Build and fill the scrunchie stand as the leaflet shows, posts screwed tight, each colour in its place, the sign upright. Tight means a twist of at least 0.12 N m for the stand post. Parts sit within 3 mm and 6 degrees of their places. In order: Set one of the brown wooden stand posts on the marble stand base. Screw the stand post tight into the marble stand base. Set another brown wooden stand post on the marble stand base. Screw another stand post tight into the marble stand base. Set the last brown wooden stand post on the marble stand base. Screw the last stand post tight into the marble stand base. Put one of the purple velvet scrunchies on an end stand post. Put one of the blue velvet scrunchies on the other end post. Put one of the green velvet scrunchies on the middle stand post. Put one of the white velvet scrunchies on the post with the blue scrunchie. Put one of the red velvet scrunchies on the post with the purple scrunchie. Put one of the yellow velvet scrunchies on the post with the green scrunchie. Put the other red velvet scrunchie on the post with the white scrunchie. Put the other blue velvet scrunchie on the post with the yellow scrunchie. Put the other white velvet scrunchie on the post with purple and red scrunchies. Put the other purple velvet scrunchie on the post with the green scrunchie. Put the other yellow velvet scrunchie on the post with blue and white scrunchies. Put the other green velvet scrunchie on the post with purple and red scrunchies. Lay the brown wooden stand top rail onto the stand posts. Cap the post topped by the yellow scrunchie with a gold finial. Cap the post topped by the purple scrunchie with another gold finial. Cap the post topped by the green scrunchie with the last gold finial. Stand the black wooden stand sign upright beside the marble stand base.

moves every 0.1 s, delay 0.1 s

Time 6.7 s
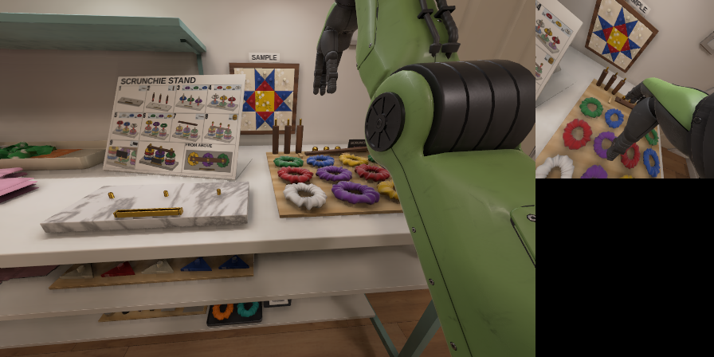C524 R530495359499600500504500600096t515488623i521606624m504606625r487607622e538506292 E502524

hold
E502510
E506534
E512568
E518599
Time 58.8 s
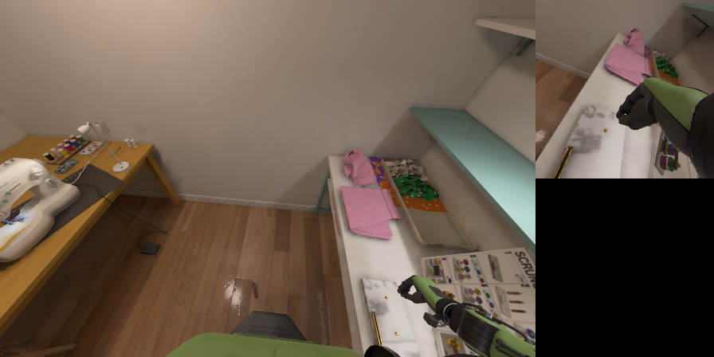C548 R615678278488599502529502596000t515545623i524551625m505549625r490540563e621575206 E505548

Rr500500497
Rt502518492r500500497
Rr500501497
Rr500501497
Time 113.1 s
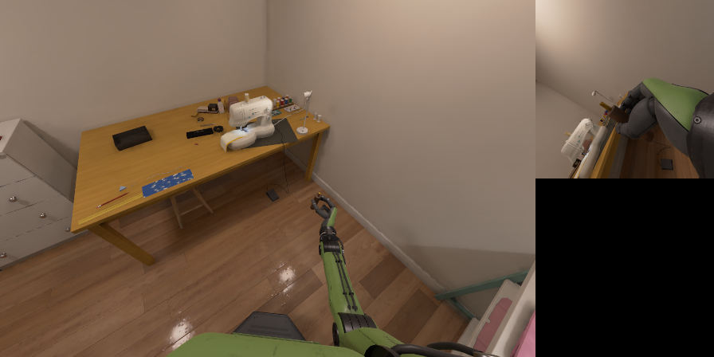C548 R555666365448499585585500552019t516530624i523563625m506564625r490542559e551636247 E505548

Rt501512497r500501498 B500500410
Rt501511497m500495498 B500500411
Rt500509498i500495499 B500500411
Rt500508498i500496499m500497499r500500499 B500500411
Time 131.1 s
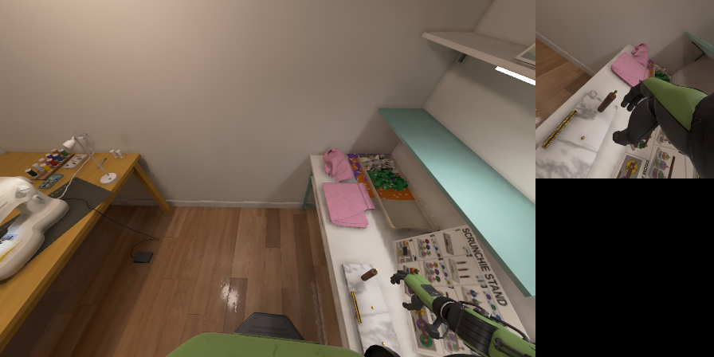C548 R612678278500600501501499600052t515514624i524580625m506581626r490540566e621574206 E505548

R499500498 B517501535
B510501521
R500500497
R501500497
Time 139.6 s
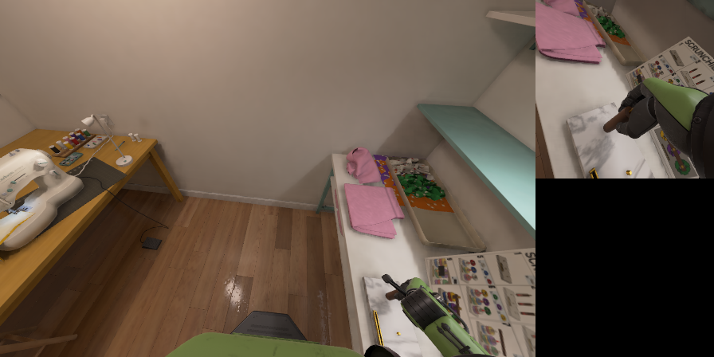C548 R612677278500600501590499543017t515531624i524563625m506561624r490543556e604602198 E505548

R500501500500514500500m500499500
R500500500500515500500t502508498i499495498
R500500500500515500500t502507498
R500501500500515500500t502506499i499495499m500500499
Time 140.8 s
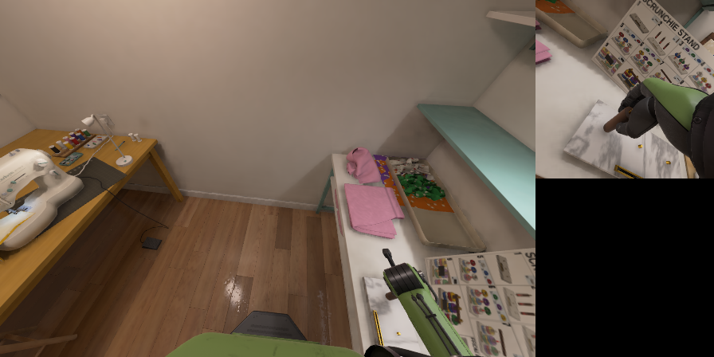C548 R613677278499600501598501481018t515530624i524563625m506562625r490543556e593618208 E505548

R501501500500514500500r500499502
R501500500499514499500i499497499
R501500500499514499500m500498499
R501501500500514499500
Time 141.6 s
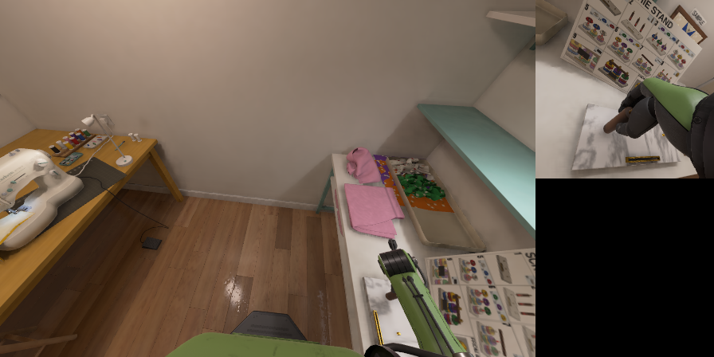C548 R613677278502600501587499450018t515529624i524563625m506562624r490542557e589623216 E505548

hold
Rt502511498i499495499m500498500
Rt502509498i499496499
Rt501503500i500499500m500499500
Rt500499500i500501500m500501500
Rt500498500i500503500m500503500
Rt500497500i500504500m500504500
R500500500t500496500i500505500m500505500
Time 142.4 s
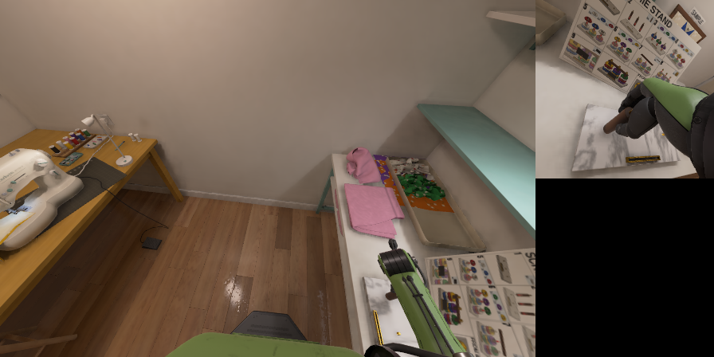C548 R613678278502600501587499450022t515527625i523564625m506563624r490543556e589623216 E505548

Rt501492499i500508500m500509500r500498505
Rt501494500i500507500r500499505
Rm500506501r500499505
Rt500499500r500499505
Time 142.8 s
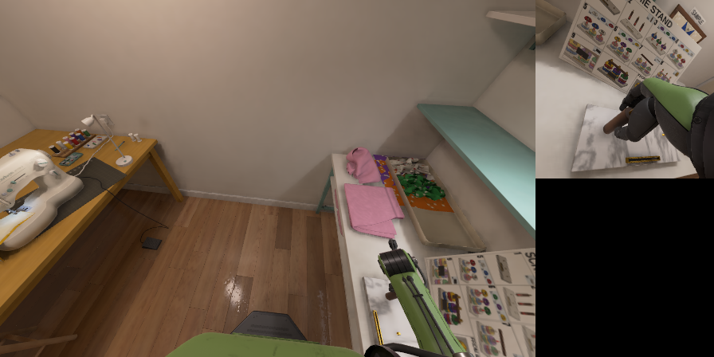C548 R613678278502600501587499450037t515520624i524572625m506572625r490542560e589623216 E505548

Rr500499505
Rr500499504
hold
hold
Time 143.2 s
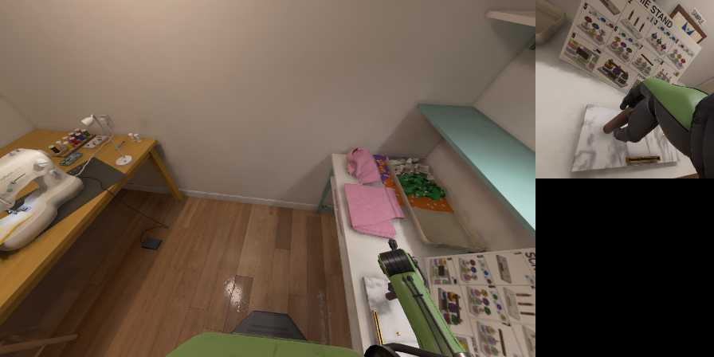C548 R613678278502600501587499450039t515520624i524573625m506573625r490540566e589623216 E505548

R500500500500497500500
R500500500500493501500
R500499500500487501500
R500499500500483501500
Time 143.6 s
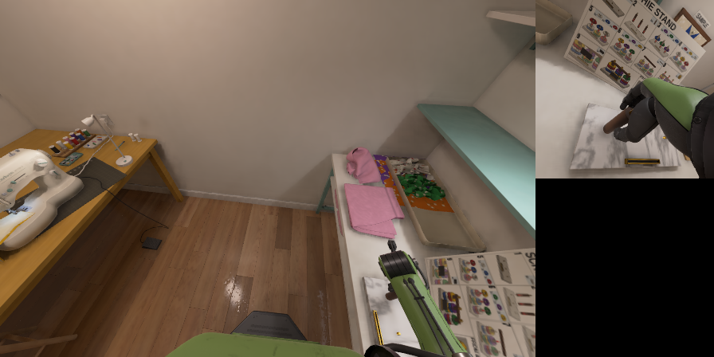C548 R613678278501600501591500459039t515520624i524573625m506573625r490540566e590622214 E505548

R500500500500481501500
R500500500500481501500
R499500500500481500500
R500500500501481500500
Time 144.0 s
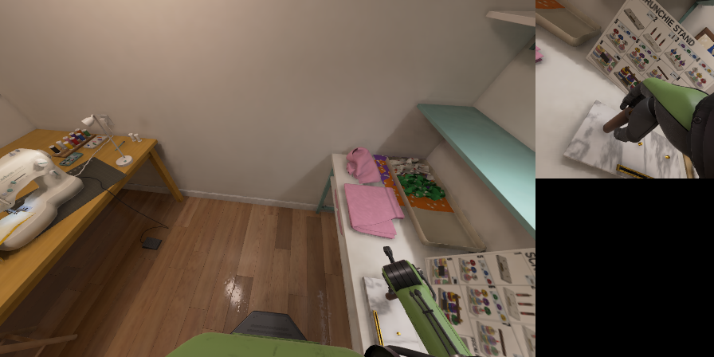C548 R613677278499600500599501486039t515520624i524573625m506573625r490540566e593617207 E505548

R500500500501481500500
R500500500500481500500
R499500500500481500500
R499500500500481500500
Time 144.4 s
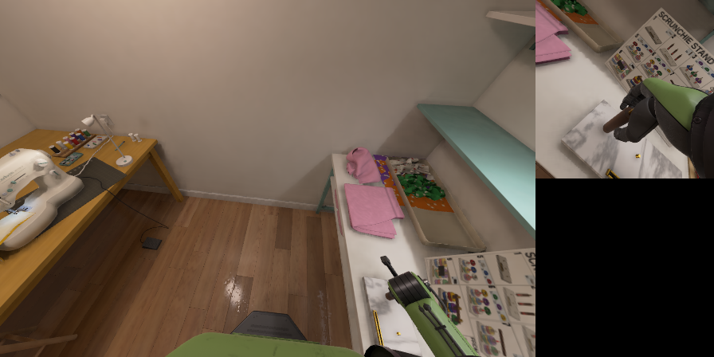C548 R613677278500600501599500515039t515520624i524573625m506573625r490540566e597611202 E505548

R500500500500481499500
R500500500501482500500
R500500500501482500500
R500500500500481500500
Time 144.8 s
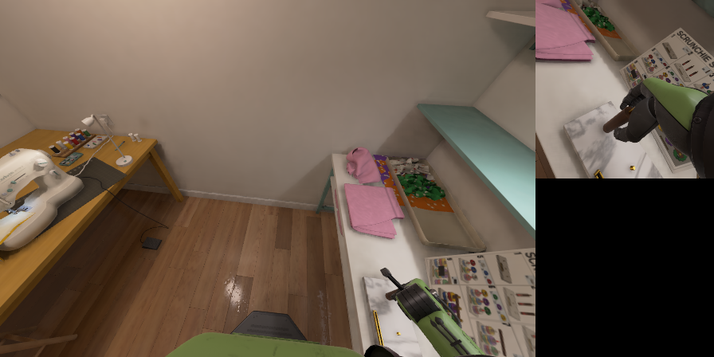C548 R613677278500600501591499541039t515520624i524573625m506573625r490540566e603603198 E505548

R500500500500481500500
R500499499500481500500
R500499499500481500500
R500500500500481501500
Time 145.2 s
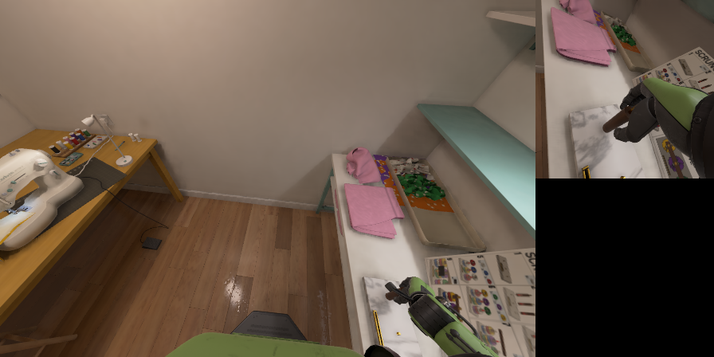C548 R613677278500600501576499565039t515520624i524573625m506573625r490540566e610594197 E505548

R500500500500481501500
R500500500499481500500
R500500500499481500500
R500500500499482501500
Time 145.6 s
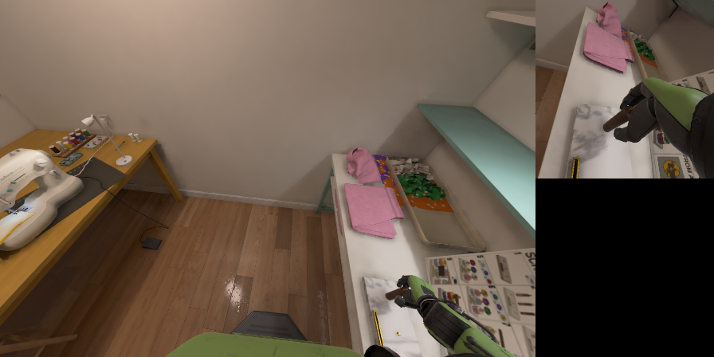C548 R612677278500600500554500584039t515520624i524573625m506573625r490540566e615584200 E505548

R500500501499482501500
R500499501499481500500
R500499501499481500500
R500500500500481501500
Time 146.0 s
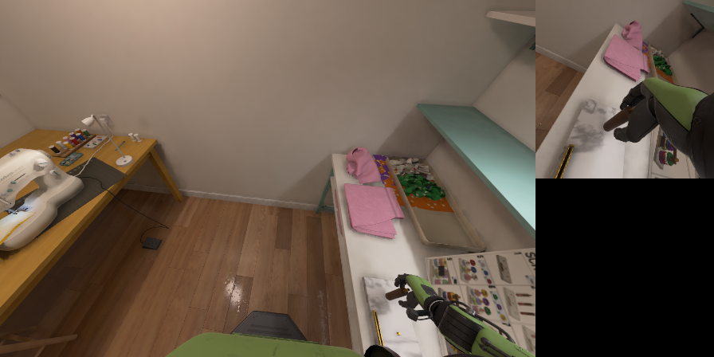C548 R612677278499600498529502596039t515520624i524573625m506573625r490540566e620577204 E505548

R500500500500481501500
R500499500501482500500
R500499500501486500500
R501500499501490500500
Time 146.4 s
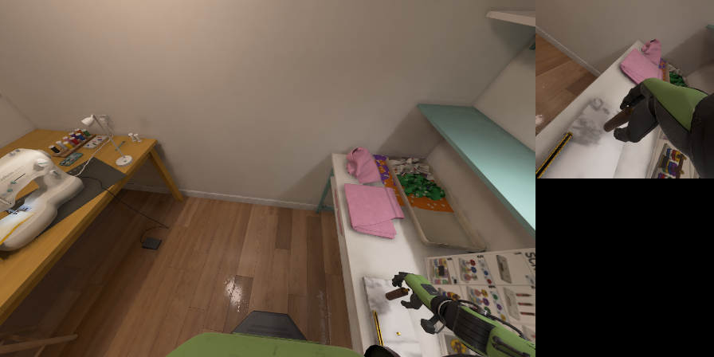C548 R612677278499600499504501600039t515520624i524573625m506573625r490540566e622573208 E505548

R500500500
hold
hold
hold
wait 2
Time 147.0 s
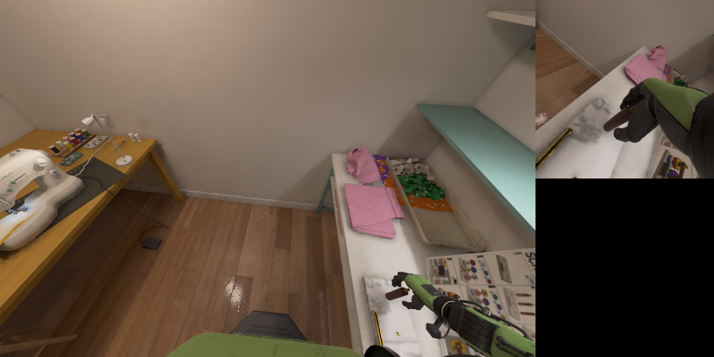C548 R612677278499600500500500600039t515520624i524573625m506573625r490540566e622573208 E505548

hold
Rt500508500i500492500m500491500
Rt500504500i500498500m500498500
Rt501519496i499491498m500491497r500500498
Rt500504500i500495500m500495500r500500501
Ri500496500m500496500r500500501
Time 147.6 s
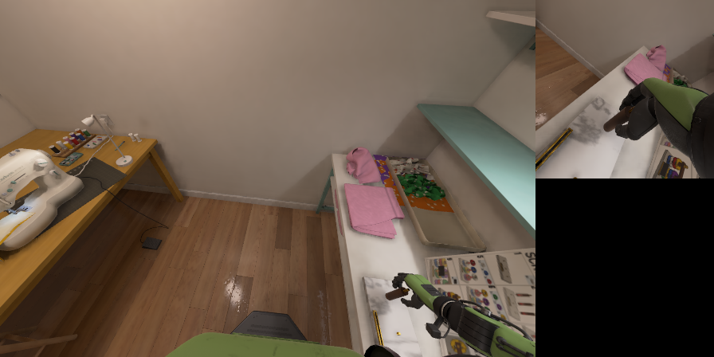C548 R612677278499600500500500600020t516531623i523566625m506565624r490540565e622573208 E505548

Rt499494501i501503500m500498501r500500501
Rt501512497i499494498m500496498r500500499
Rt503528489i498487495m499488494r500500497
Rt505538482i497480493m499483491r500500497
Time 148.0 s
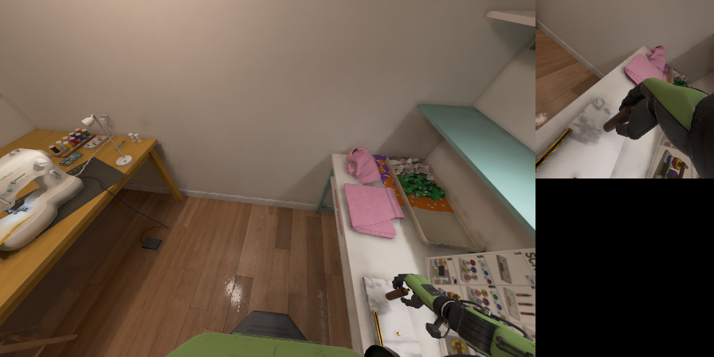C548 R612677278499600500500500600016t515532623i523565624m506562624r490540565e622573208 E505548

Rt503528488i498485495m499488494r500500497
R499499501t502520493i499487497m500491497r500500497
R499499501500502500500t502518494i499488497m500492497r500500497
R499499501499505500500t502516494i499489497m500494498r500500497
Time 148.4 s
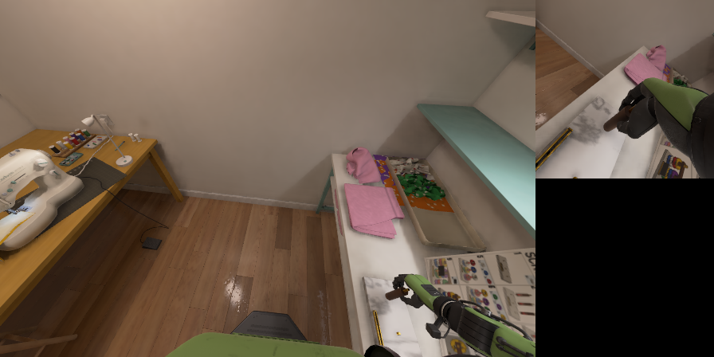C548 R612677278499600500501500600015t515533623i524565625m506561624r490540561e622573208 E505548

R499500500499509500500i498490497r500501497
R499500500499514500500t502516494i498491497m500495498
R499500500499518500500t502512497i498493498m501497499r500501497
R499500500500519500500t503513496
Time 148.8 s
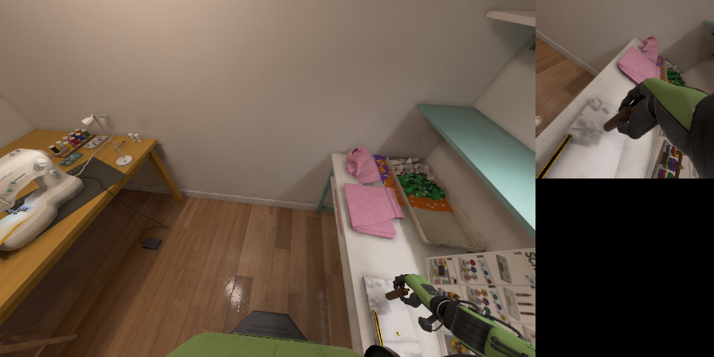C548 R612677278499600498520502598015t514532623i524564625m505561624r490541558e621575206 E505548

R499500500500519500500t504515496i498492498m500496499r500501498
R499501500501519500500
R499501500501519499500r500501499
R500501500501519499500
